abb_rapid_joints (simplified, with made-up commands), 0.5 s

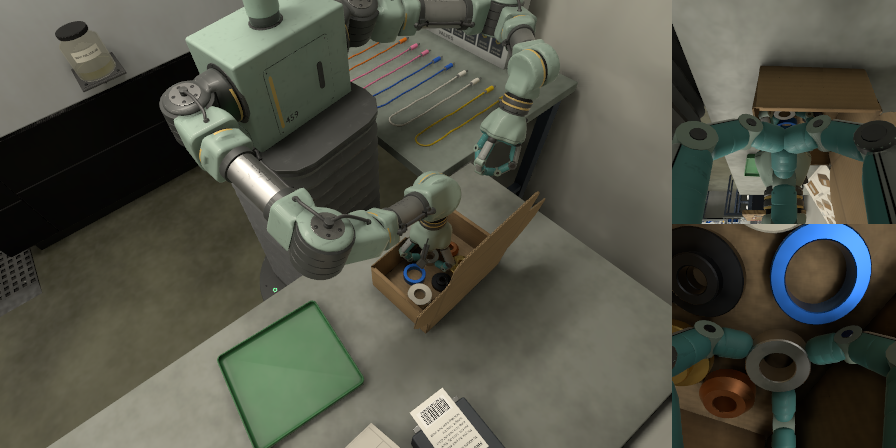R joints 81 6 -108 93 -125 85 69, 433 39 9, 0 0 -100, -100 6 0, 40, tips 0 -33 136, 23 12 133, -23 13 133. L joints 66 61 -65 115 -109 90 54, 433 219 154, 2 -47 -89, 87 45 -22, 0, tips 0 7 132, 6 -3 133, -5 -3 133. Torso joints 359. Base. Camera 719 -405 869, -49 34 -80, 68 72 -12
T_ROB_R: MoveAbsJ [81.3,5.9,-107.9,93.2,-124.9,85.2,69.0], v10, fine, tool0;
T_ROB_R: g_MoveTo 40.2;
T_ROB_R: Set_thumb [0.0,-32.7,135.7];
T_ROB_R: Set_index [22.5,12.1,133.3];
T_ROB_R: Set_middle [-22.6,12.8,133.0];
T_ROB_L: MoveAbsJ [65.7,61.1,-65.0,115.4,-109.2,90.2,53.7], v10, fine, tool0;
T_ROB_L: g_MoveTo 0.0;
T_ROB_L: Set_thumb [0.0,6.8,132.2];
T_ROB_L: Set_index [5.5,-2.7,133.0];
T_ROB_L: Set_middle [-5.0,-2.7,132.8];
Set_torso [359.3];
Set_base [0.0,0.0,0.0];

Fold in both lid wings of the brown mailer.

T_ROB_R: MoveAbsJ [87.1,7.0,-105.1,97.2,-121.3,89.2,68.5], v100, fine, tool0;
T_ROB_R: g_MoveTo 53.6;
T_ROB_R: Set_thumb [0.0,-35.1,135.6];
T_ROB_R: Set_index [30.8,17.2,135.2];
T_ROB_R: Set_middle [-29.9,17.0,134.9];
T_ROB_L: MoveAbsJ [68.4,60.1,-63.7,117.5,-111.5,91.1,58.6], v60, fine, tool0;
T_ROB_L: Set_thumb [0.0,-2.3,125.2];
T_ROB_L: Set_index [-7.6,4.3,122.0];
T_ROB_L: Set_middle [9.0,5.3,121.7];
Set_base [0.1,0.0,0.0];
